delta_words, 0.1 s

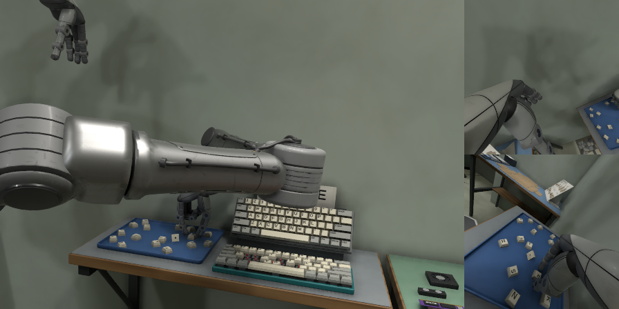R -78 382 1033, 0 100 0, -96 0 29, 10, tips 16 32 134, 16 69 136, 7 47 80, -11 44 72. L -375 -33 1003, 0 100 0, -5 0 -100, 104, tips 9 10 133, 25 -112 135, 6 -113 135, -11 -113 131. Base. Camera 407, 1 17 99, 100 -6 0

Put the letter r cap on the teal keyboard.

R down 5 tipaway 0 close 2t500502500i500498500m500500499r500500500 L up 1 B500500500
